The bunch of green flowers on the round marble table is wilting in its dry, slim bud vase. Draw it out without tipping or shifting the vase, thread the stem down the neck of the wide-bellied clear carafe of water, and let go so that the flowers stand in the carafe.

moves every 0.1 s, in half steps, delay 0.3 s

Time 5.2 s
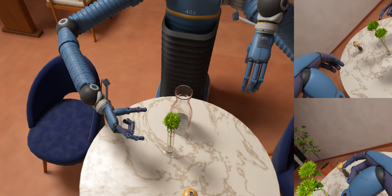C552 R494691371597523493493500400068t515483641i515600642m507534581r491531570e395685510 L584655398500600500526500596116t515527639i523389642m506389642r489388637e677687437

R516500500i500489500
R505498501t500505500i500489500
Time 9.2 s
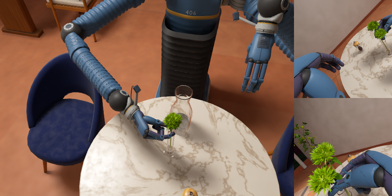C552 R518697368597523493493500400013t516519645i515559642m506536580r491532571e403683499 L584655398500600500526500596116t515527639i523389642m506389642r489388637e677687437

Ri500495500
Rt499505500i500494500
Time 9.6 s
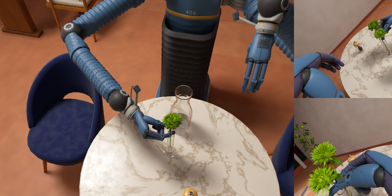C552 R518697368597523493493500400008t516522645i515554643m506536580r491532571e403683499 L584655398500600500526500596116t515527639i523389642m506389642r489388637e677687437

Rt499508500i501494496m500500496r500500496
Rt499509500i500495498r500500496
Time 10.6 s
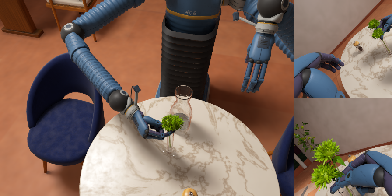C552 R518697368597523493493500400000t516528645i516548641m506538576r491533561e403683499 L584655398500600500526500596116t515527639i523389642m506389642r489388637e677687437

Rt500499500i500501500
Rt500499500i500501499
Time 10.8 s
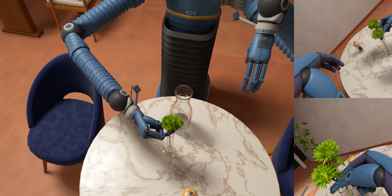C552 R518697368597523493493500400000t516528645i516548641m506538575r491533561e403683499 L584655398500600500526500596116t515527639i523389642m506389642r489388637e677687437

Rt500498500i500502499
Rt499494500i499506500m500499500
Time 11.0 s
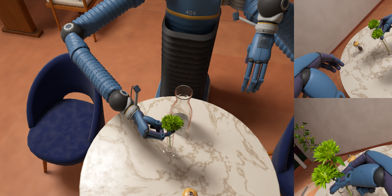C552 R518697368597523493493500400002t516526645i515549641m506538576r491532563e403683499 L584655398500600500526500596116t515527639i523389642m506389642r489388637e677687437

Rt498489500i499515501m500499501r500499504
Rt498492499i499512501r500499505
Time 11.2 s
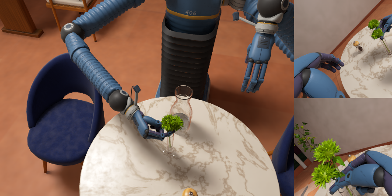C552 R518697368597523493493500400003t517526645i515550641m506538576r491532563e403683499 L584655398500600500526500596116t515527639i523389642m506389642r489388637e677687437

Ri500507501m500499501r500499506
R497496502t499500500m501499501
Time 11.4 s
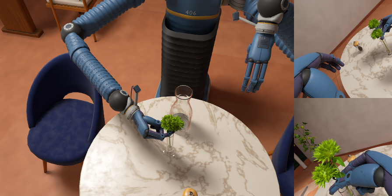C552 R518697368597523493493500400008t517523645i515554641m506537577r491532563e403683499 L584655398500600500526500596116t515527639i523389642m506389642r489388637e677687437

R491498501t499502500
R487498498m500499502r500500501
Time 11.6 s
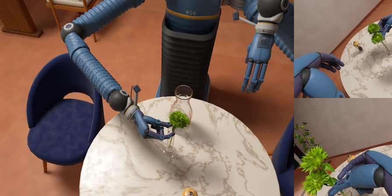C552 R518697368597523493493500400018t516517645i515563642m506537577r491531567e403683499 L584655398500600500526500596116t515527639i523389642m506389642r489388637e677687437

R487496498
R490496499
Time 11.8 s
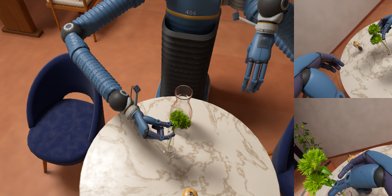C552 R518697368597523493493500400018t516517645i515564642m506536577r491531570e403683500 L584655398500600500526500596116t515527639i523389642m506389642r489388637e677687437

hold
hold
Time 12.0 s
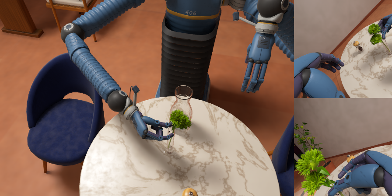C552 R517697368597523493493500400017t516518645i515564642m506536578r491531570e403684500 L584655398500600500526500596116t515527639i523389642m506389642r489388637e677687437

hold
R507496505
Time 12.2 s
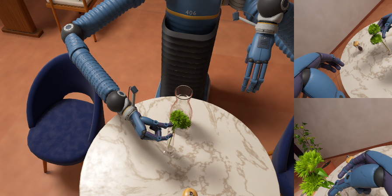C552 R516697368597523493493500400017t516518645i515564642m506536578r491531570e402684500 L584655398500600500526500596116t515527639i523389642m506389642r489388637e677687437

R514496508
R518494508
R517492506
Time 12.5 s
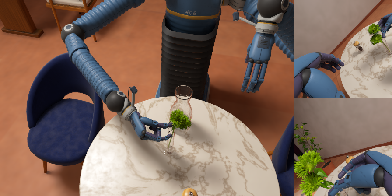C552 R516697368597523493493500400017t516518645i515564642m506536578r491531570e403684500 L584655398500600500526500596116t515527639i523389642m506389642r489388637e677687437

hold
R502496503
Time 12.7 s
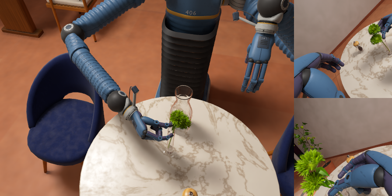C552 R518697368597523493493500400017t516518645i515564642m506536578r491531570e403683500 L584655398500600500526500596116t515527639i523389642m506389642r489388637e677687437

hold
Rt499503500i500497500m501498502
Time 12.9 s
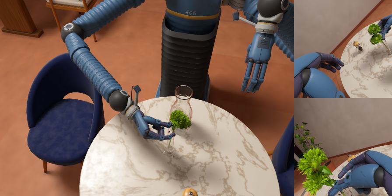C552 R519697369597522493493500400017t516518645i515564642m506536578r491531570e403682499 L584655398500600500526500596116t515527639i523389642m506389642r489388637e677687437

Rt499505500i500495500
Ri500495500
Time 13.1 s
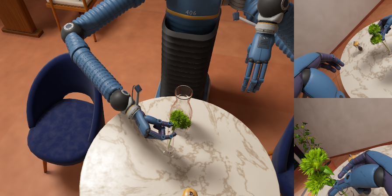C552 R519697369597523493493500400017t516518645i515564642m506536578r491531570e403682499 L584655398500600500526500596116t515527639i523389642m506389642r489388637e677687437

Rt498505500i500495500m500499502
Rt498505500i500495500
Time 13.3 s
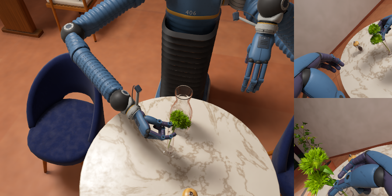C552 R519697369597523493493500400015t516518645i515562642m506535578r491531570e403682499 L584655398500600500526500596116t515527639i523389642m506389642r489388637e677687437

Ri500495500
Rt499504500i500495500
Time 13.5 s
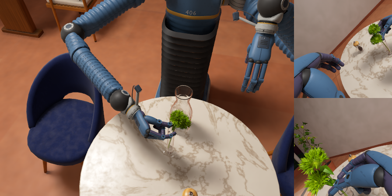C552 R519697369597523493493500400012t517520645i515559642m507535578r491531570e403682499 L584655398500600500526500596116t515527639i523389642m506389642r489388637e677687437

Rt499504500i500495500
Ri500494500
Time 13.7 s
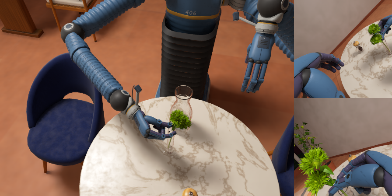C552 R519697369597523493493500400008t516522645i515556642m506535579r491531570e403682499 L584655398500600500526500596116t515527639i523389642m506389642r489388637e677687437

Ri500494500
Rt498504499i500494499
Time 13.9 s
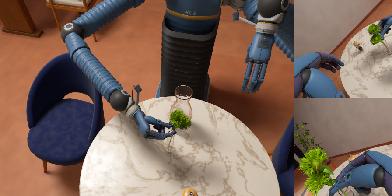C552 R519697369597523493493500400006t516523645i515553643m506536579r491531570e403682499 L584655398500600500526500596116t515527639i523389642m506389642r489388637e677687437

hold
Ri500498500
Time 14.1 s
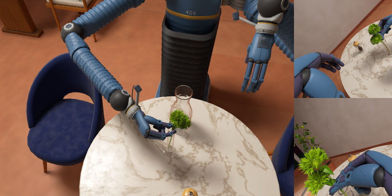C552 R519697369597523493493500400003t517524645i515550643m506536579r491531570e403682499 L584655398500600500526500596116t515527639i523389642m506389642r489388637e677687437

Rt499502500i500497498m500499501
Rt499506500i501492496m500499498r500501497
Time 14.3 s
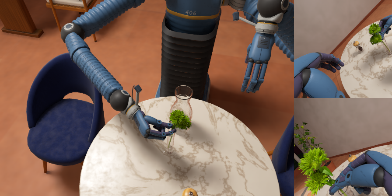C552 R519697369597523493493500400001t516525644i515547642m506535579r491531570e403682499 L584655398500600500526500596116t515527639i523389642m506389642r489388637e677687437

Rt499507500i501491496m500500496r500500496
Rt499508500i501493497r500500496
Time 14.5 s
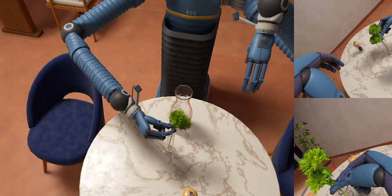C552 R519697369597523493493500400000t516526644i515547643m506535579r491531570e403682499 L584655398500600500526500596116t515527639i523389642m506389642r489388637e677687437

Rm500500496r500501496
Rm500500496r500501496
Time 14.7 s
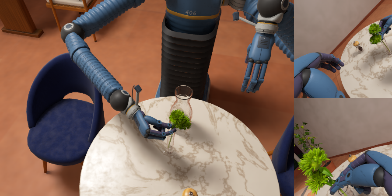C552 R519697369597523493493500400000t516526644i515545641m506536578r491532568e403682499 L584655398500600500526500596116t515527639i523389642m506389642r489388637e677687437

hold
Rm501500496r500501497
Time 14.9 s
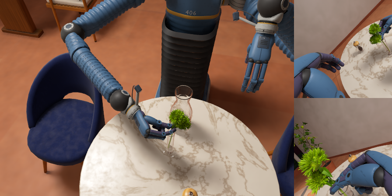C552 R519697369597523493493500400000t516526644i515545642m506536577r491531566e403682499 L584655398500600500526500596116t515527639i523389642m506389642r489388637e677687437

R497488502499500498500
R494472501499500494500r500501497
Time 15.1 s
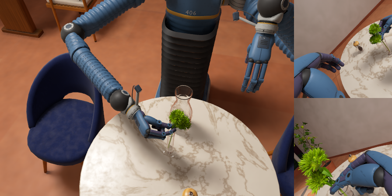C552 R519697369597523493493500400000t516526644i515545642m506537576r491532563e403682499 L584655398500600500526500596116t515527639i523389642m506389642r489388637e677687437

R489454502498500489500
R489440502497500488500t499508500i501493497m500500496r500501498
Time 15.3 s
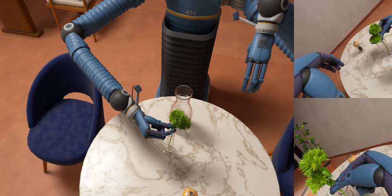C552 R519697369597522493493500400000t516526644i515545642m506537576r491533562e403683499 L584655398500600500526500596116t515527639i523389642m506389642r489388637e677687437

R489426502498500489500e501492497
R493412500t499507500r499502499
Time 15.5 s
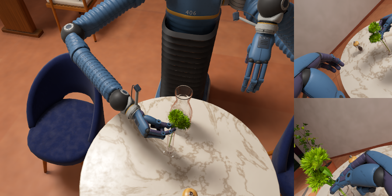C552 R519693368598520493493500400000t516527644i515545642m507537576r491534560e403684500 L584655398500600500526500596116t515527639i523389642m506389642r489388637e677687437

R496398500
R499390503
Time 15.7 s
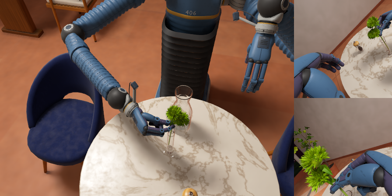C552 R517687368599515493493499400000t516528645i515545642m506537575r491534559e402683500 L584655398500600500526500596116t515527639i523389642m506389642r489388637e677687437

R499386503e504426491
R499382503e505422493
